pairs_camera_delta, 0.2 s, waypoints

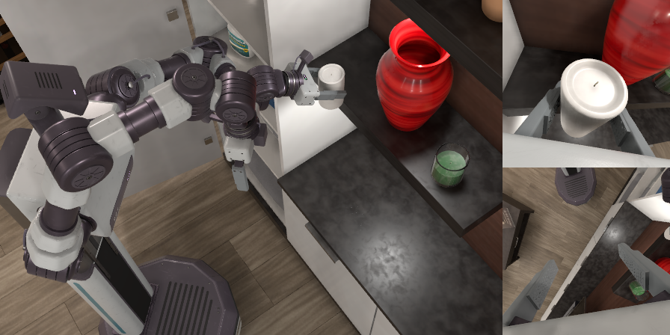R -6 -13 1342, 9 49 87, 19 -87 46, 104. L 225 -219 1708, 88 -6 48, 32 81 -49, 64. Camera 2037, -9 -48 -87

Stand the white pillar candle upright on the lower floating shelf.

R: position x=+1 y=+0 z=+0 | L: position x=+21 y=-28 z=+13 rotation rx=+0.0 ry=-1.3 rz=-2.4 grip=-9
